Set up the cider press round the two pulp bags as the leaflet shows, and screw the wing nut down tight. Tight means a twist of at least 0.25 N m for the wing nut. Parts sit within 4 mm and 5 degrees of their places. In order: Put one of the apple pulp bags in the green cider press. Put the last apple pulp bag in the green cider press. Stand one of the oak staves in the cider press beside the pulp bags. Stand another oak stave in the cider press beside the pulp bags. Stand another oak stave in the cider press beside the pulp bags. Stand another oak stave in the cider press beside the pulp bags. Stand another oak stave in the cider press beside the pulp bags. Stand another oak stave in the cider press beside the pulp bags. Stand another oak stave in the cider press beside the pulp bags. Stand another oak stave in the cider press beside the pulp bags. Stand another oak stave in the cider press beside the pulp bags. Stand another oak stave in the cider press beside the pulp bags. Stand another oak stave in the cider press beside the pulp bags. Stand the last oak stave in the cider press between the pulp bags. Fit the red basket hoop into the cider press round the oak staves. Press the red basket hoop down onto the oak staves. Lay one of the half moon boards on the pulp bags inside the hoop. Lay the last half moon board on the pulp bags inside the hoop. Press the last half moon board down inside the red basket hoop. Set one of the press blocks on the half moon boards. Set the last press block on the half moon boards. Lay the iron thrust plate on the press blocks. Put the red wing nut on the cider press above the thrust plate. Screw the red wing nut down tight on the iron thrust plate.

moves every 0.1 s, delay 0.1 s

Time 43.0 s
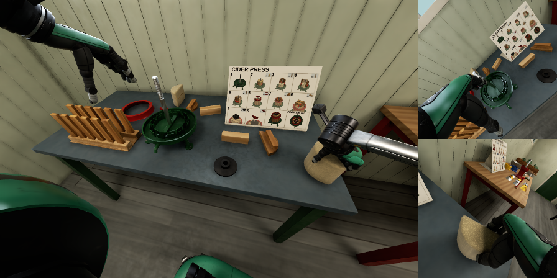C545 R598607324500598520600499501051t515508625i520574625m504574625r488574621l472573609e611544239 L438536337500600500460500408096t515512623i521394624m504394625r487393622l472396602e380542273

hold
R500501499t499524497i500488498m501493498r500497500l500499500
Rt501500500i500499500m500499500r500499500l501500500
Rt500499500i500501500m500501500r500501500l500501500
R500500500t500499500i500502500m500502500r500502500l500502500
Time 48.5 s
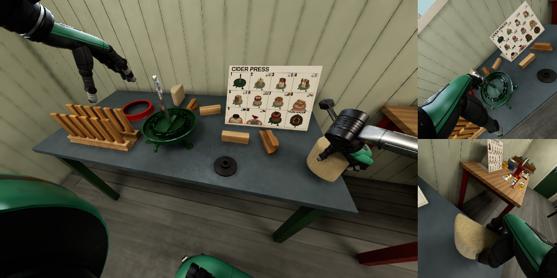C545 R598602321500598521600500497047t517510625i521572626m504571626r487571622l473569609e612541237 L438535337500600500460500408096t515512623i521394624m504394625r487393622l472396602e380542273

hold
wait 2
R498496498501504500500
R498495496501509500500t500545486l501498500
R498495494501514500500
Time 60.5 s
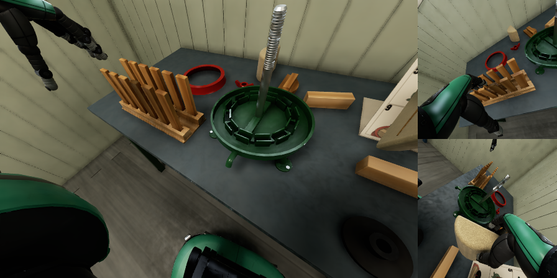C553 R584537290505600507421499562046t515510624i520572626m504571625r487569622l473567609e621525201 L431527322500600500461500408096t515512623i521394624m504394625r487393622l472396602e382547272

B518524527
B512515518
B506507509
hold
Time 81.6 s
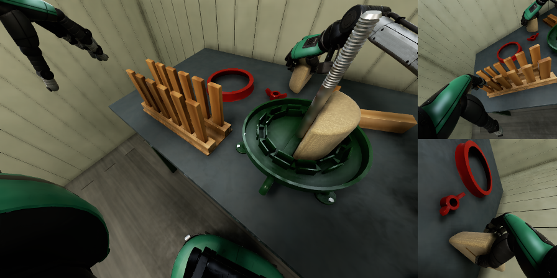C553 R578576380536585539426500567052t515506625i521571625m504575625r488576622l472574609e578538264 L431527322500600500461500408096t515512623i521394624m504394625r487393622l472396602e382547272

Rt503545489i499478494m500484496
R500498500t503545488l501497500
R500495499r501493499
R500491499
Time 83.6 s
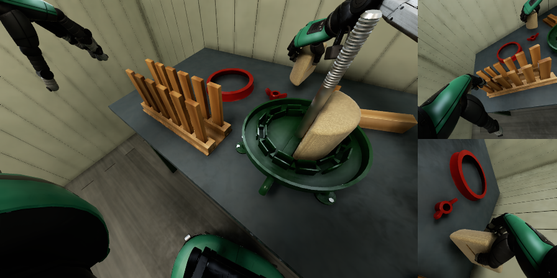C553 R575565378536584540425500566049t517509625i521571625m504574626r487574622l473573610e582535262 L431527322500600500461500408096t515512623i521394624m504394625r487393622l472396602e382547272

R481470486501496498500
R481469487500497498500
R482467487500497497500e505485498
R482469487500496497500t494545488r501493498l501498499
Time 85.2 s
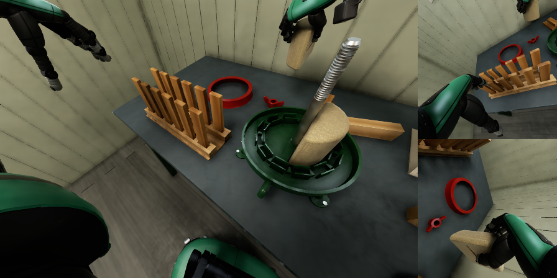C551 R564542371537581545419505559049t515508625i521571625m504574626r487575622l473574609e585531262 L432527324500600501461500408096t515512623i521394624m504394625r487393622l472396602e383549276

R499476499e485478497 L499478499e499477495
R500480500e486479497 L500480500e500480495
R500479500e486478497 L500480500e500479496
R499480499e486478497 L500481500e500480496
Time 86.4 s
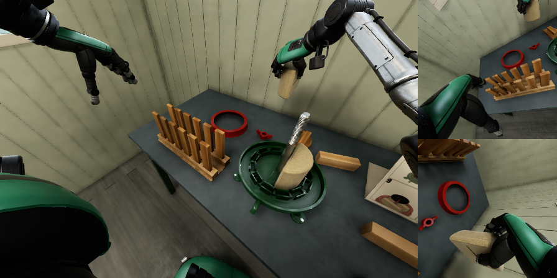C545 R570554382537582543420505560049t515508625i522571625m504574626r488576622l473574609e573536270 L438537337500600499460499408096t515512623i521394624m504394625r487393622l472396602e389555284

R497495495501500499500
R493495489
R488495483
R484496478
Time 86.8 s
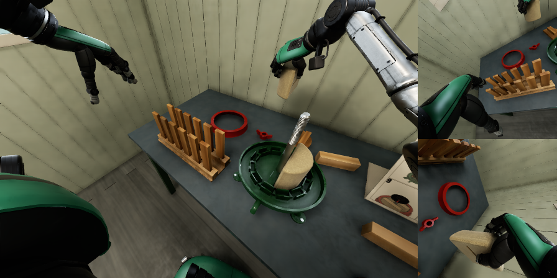C545 R568553380538582543420505560049t515508625i522571625m504574626r488576622l473574609e575539269 L438536337500600500460499408096t515512623i521394624m504394625r487393622l472396602e389555284

R480496474
R479495471
R479495471m501484494l500496500
R479496471
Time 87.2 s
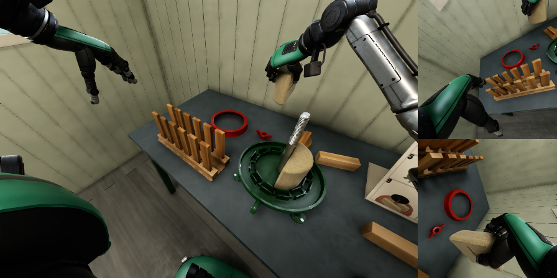C545 R560552369538582544420505560049t514508625i522571625m504574626r488576622l473574609e582548265 L438536337500600500460499408096t515512623i521394624m504394625r487393622l472396602e389555284

R480496472
R480497471
R480498470e510510493
R481499470
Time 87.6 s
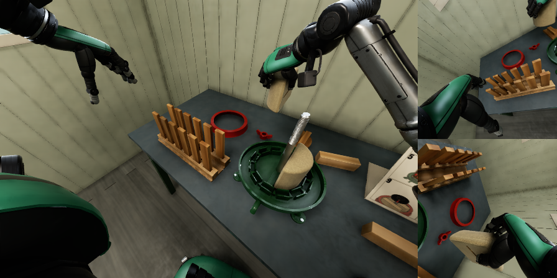C545 R551552357538582544420505560049t514508625i522571625m504574626r488576622l473574609e585554262 L438536337500600500460499408096t515512623i521394624m504394625r487393622l472396602e389555284

R482499471500501499500t497545488r500493498
R483499471
R484501470500500500500
R484502470
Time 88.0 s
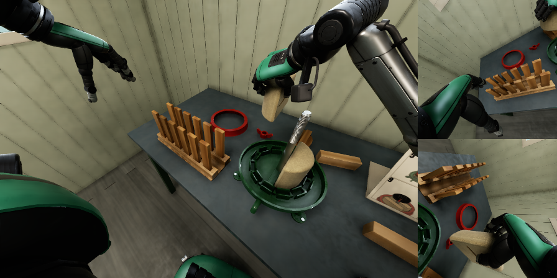C545 R543552344538581544420505560049t514508625i522571625m504574626r488575621l473574609e588557259 L438535337500600500460500408096t515512623i521394624m504394625r487393622l472396602e389554284

R485503470
R486506470
R487507472
R490510475
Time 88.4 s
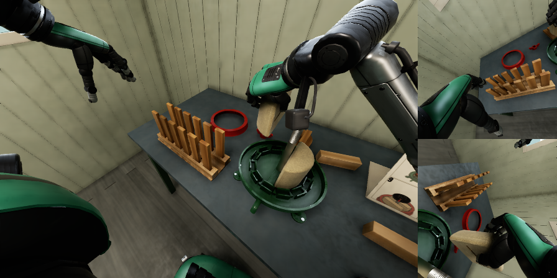C545 R536554332538581544420505560049t514508625i522571625m504574626r488575621l473574609e590562255 L438535337500600500460499408096t515512623i521394624m504394625r487393622l472396602e389554284

R494514479
R497518484 L500499499
R500521488
R504525491t498545488r500494499
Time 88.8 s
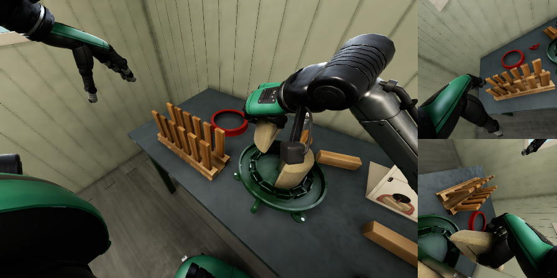C545 R534562324538581544420505560049t514508625i522571625m504574626r488575621l472574609e592567251 L438535337500600500460500408096t515512623i521394624m504394625r487393622l472396602e389554284

R506528493
R507530495
R506528496
R504520497
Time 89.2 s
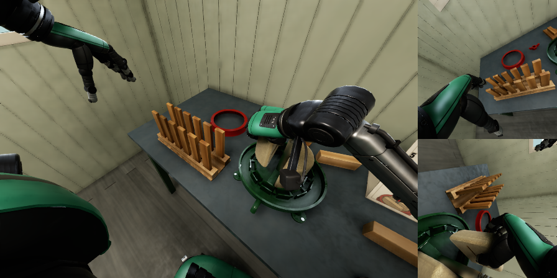C545 R537576321538582544420505560049t515508625i522571625m504574626r487575622l472574609e595574242 L438535337500600500460500408096t515512623i521394624m504394625r487393622l472396602e389554284

R502511497
R501503498
hold
hold
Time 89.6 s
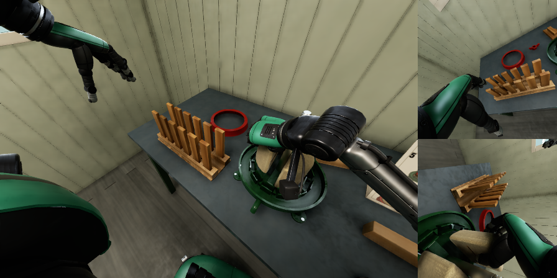C545 R538581321538582544420505560049t515508625i522571625m504574626r487575622l472574609e596576238 L438535337500600500460500408096t515512623i521394624m504394625r487393622l472396602e389554284

R499498499
R500499499
R502501499501501500500
R503501498501502500500
R503501498
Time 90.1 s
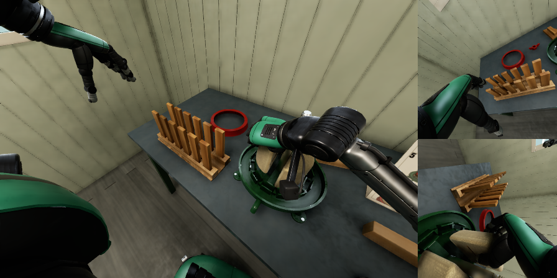C545 R538581321538582544421504561049t515508625i522571625m504574626r487575622l472574609e596577237 L438535337500600500460500408096t515512623i521394624m504394625r487393622l472396602e389554284

R503502498501501499500t499545488l502496500
R502502498501502500500
R502502498501502500500
R502502498l501497500
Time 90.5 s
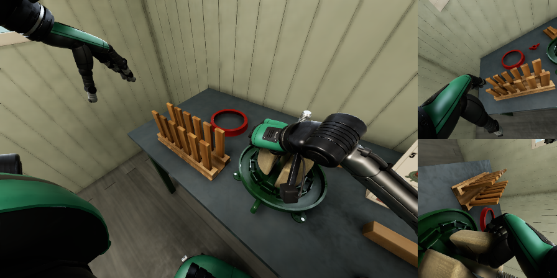C545 R540583320539581543422504563049t515508625i522571625m504574626r487575622l473574609e597577235 L438535337500600500460500408096t515512623i521394624m504394625r487393622l472396602e389554284

R502503498501501500500
R502503498501501500500
R501503499
R500503499
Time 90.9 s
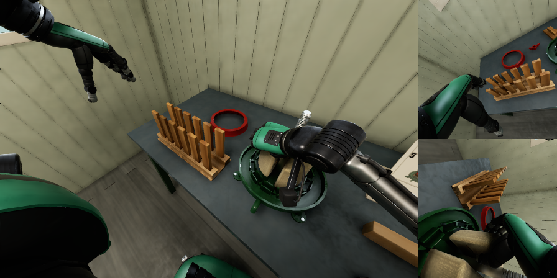C545 R541585320539581544423503564049t515508625i522571625m504574626r487575622l473574609e598579233 L438535337500600500460500408096t515512623i521394624m504394625r487393622l472396602e389554284

R499503499
R499503499
R500503499
R500503499
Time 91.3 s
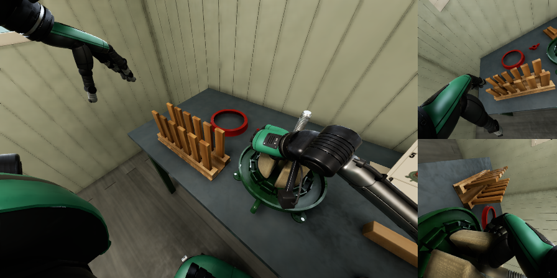C545 R541587320539581544423503564049t515508625i522571625m504574626r487575622l473574609e598579232 L438535337500600500460500408096t515512623i521394624m504394625r487393622l472396602e389554284

R500503499
R500503499
R500503499
R500503499
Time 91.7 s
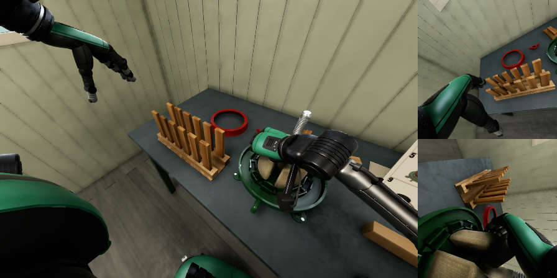C545 R541590320539581544423503564049t515508625i522571625m504574626r487575622l473574609e598580230 L438535337500600500460500408096t515512623i521394624m504394625r487393622l472396602e389554284

R500503499
R499503499
R499502499
hold
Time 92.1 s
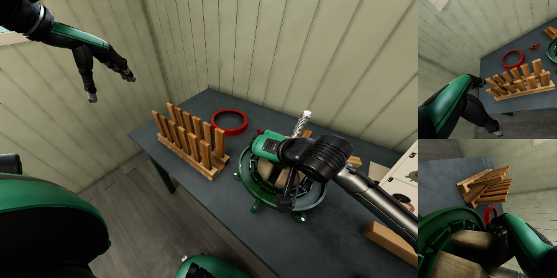C545 R541592320539581544423503564049t515508625i522571625m504574626r487575622l473574609e598581230 L438535337500600500460500408096t515512623i521394624m504394625r487393622l472396602e389554284

hold
R500501500t499530495i499486497m500489496r500496499l500499500
Rt500507500i500497500m500497500r500499500
Rt500499500i500501500m500501500r500501500l500501500
Rt500499500i500501500m500502500r500502500l500502500
Rt500499500i500502500m500502500r500503500l500503500
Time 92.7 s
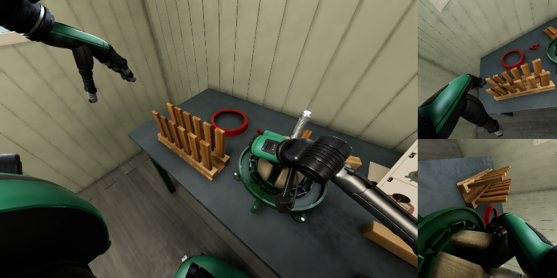C545 R541592320539581544423503564053t515506625i522572626m504575626r487576622l473575609e598581230 L438535337500600500460500408096t515512623i521394624m504394625r487393622l472396602e389554285

Rt500499500i500503500m500503500r500503500l500503500
Rt500497500i500510500m500506500r500506500l501506500
Rt500496500i500514500m500510500r500510500l500511500
Rt500501500i500510500r500507500l500510500
Rt500503500
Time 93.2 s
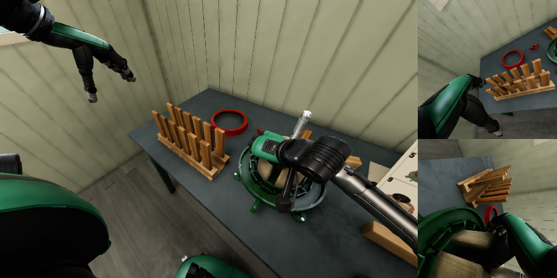C545 R541593320539581544423503564065t515503625i522582626m504582626r487583622l473583610e598581230 L438535337500600500460500408096t515512623i521394624m504394625r487393622l472396602e389554285

Rt500504500i499501500
hold
hold
R498495497
R496491495t500502500
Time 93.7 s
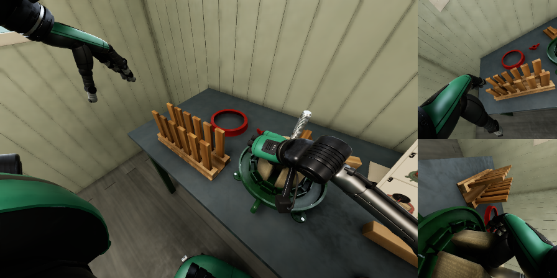C545 R541593320539581544423503564066t515505624i521587626m504587626r487587622l473589609e598581230 L438535337500600500460500408096t515512623i521394624m504394625r487393622l472396602e389554285

R495488493t500501500
R495485491500500501500
R494484491
R493484492
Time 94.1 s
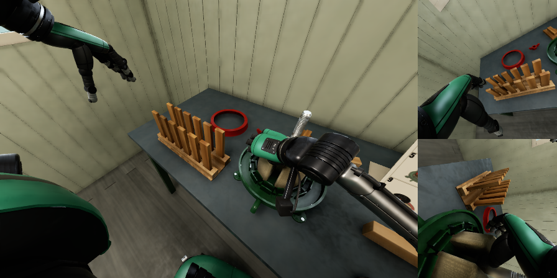C545 R539588317539581544423502564066t515506624i521587626m504587626r487587622l473589609e598580231 L438535337500600500460500408096t515512623i521394624m504394625r487393622l472396602e389554285

R493483492
R493484492
R495488493
R496492495
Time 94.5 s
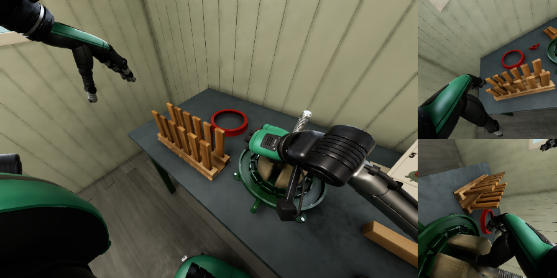C545 R536581313539581544423502564066t515506624i521587626m504587626r487587622l473589609e597579234 L438535337500600500460500408096t515512623i521394624m504394625r487393622l472396602e389554285

R498496498
hold
hold
hold
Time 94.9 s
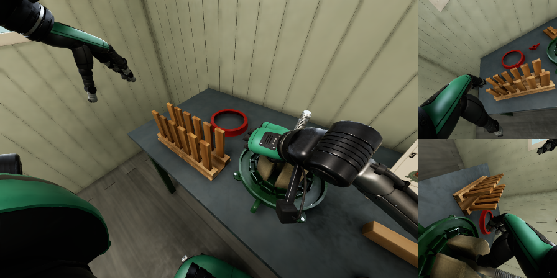C545 R535579312539581544423502564066t515506624i521587626m504587626r487587622l473589609e596578235 L438535337500600500460500408096t515512623i521394624m504394625r487393622l472396602e389554285

hold
hold
R501500500
hold
R500500500
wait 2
R500497499e500496499 L500496499e501498500
R500492499e500491497 L500491499e501493499
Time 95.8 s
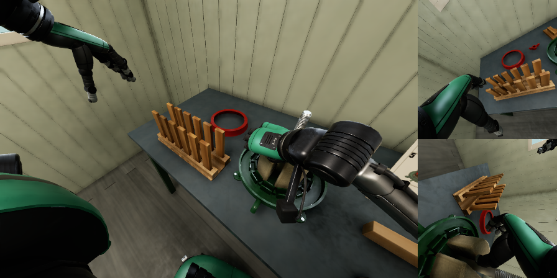C545 R535579312539581544423502564066t515506624i521587626m504587626r487587622l473589609e596578235 L438535337500600500460500408096t515512623i521394624m504394625r487393622l472396602e389554285

R500486499501500500500e499485496 L499486499e500487497
R499482499e498480495 L499482498501500500500e499483496
R499478499e498476495 L500478498e498478496
R500474500e498474496 L500475499e497473496
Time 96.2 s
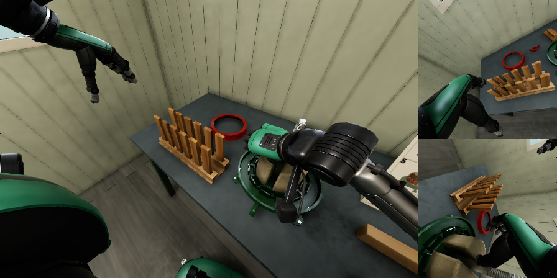C544 R536579314539581544423502564066t515506624i521587626m504587626r487587622l473589609e597578236 L439535339500600500460500408096t515512623i521394624m504394625r487393622l472396602e390554286

R500474500e498475497 L500474500e497472496
R500478500e498476496 L500478500e498475496
R500481500e499477495 L500480500e499478496
R500481500e499478495 L500480500e499479496
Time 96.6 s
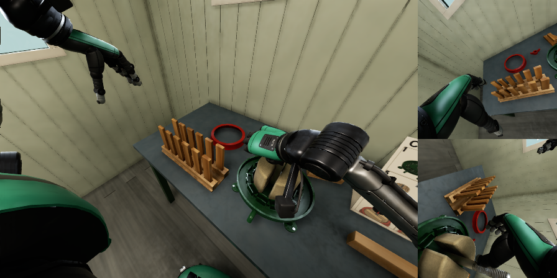C542 R538579318539581544423502564066t515506624i521587626m504587626r487587622l473589609e598578239 L441535343500600500460500409096t515512623i521394624m504394625r487393622l472396602e390553289

R500480500e498478496 L500479500e498477496
R500480500e498478495 L500480500e499479496
R500479500e499477495 L500480500e499479497
R500479500e499477496 L501479501e499477497
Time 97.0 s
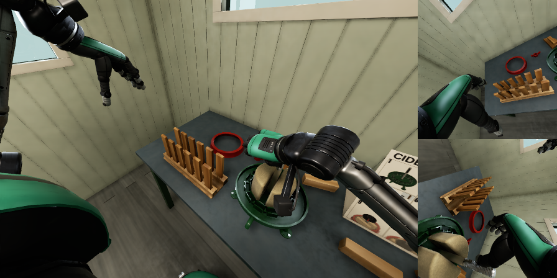C540 R540581322539581544424502564066t515506624i521587626m504587626r487587622l473589609e598578240 L442537346500600500459500409096t515512623i521394624m504394625r487393622l472396602e391553291

R501481500e499478496 L501480501e499478497
R501480500e499478496 L500480500e499479497
R500479500e499478497 L500480500e499478497
R499481500e499478497 L500481500e499479497
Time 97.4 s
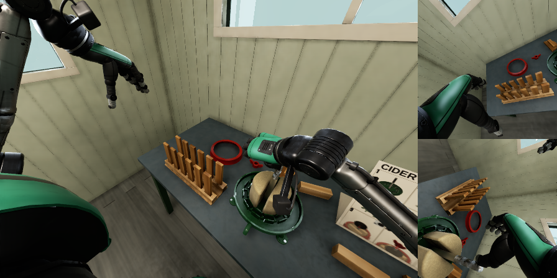C539 R541582325539581544424502565066t515506624i521587626m504587626r487587622l473589609e599578241 L444538349500600501459500409096t515512623i521394624m504394625r487393622l472396602e392553292

R500482499e499479497 L500481500e500480498
R501481500e499479497 L500481500e500480498
R500480500e499479498 L501480500e499478498
R500481500e499479498 L501481501e500479499
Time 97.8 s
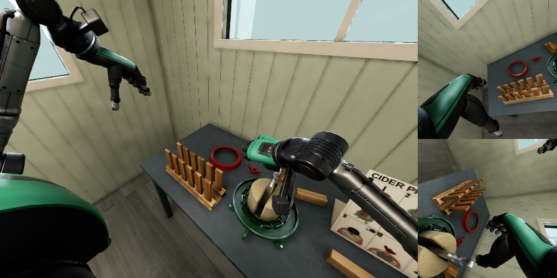C538 R542583327539581544424502565066t515506624i521587626m504587626r487587622l473589609e600578242 L445539351500600500459500409096t515512623i521394624m504394625r487393622l472396602e392553294

R500482500e499480498 L500481501e500481499
R500482500e498480498 L500482500e500481499
R500481500e498480498 L500481500499500500500e500480499
R500482500e499480497 L500482500e501482500
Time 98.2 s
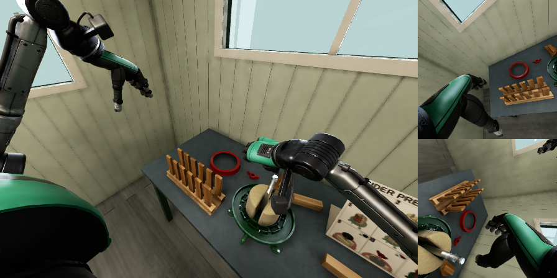C537 R543583328539581544424502565066t515506624i521587626m504587626r487587622l473589609e600579242 L446539353500600500459500409096t515512623i521394624m504394625r487393622l472396602e393553294

R500487500e499482496 L500486500e502487499
R500492500 L501492500
Re499495499 Le501497500
R501500500499500500500
